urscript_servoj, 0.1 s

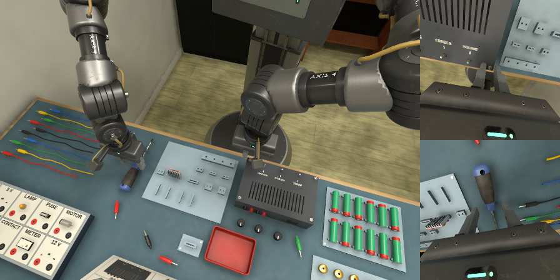R joints 90 11 -126 67 -56 13 -42, 614 -183 47, 1 0 -100, 20 -98 0, 52. L joints 97 14 -124 113 -58 -5 17, 436 129 83, 0 0 -100, 20 -98 0, 19. Torso joints 778. Base. Camera 777 200 719, -45 -28 -85, -50 86 -2
servoj([1.5791, 0.1993, -2.1992, 1.1679, -0.9814, 0.2353, -0.7366]) # right
rq_move(135) # right
servoj([1.7013, 0.2411, -2.1599, 1.9732, -1.0077, -0.0875, 0.2979]) # left
rq_move(212) # left
set_torso([0.778])
set_base([0.000, 0.000, 0.0000])

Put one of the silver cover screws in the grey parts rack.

servoj([1.6387, 0.2161, -2.1823, 1.2196, -1.0195, 0.2557, -0.7191]) # right
servoj([1.6957, 0.2354, -2.1621, 1.9718, -1.0087, -0.0969, 0.3023]) # left
set_base([0.000, 0.000, -0.0003])
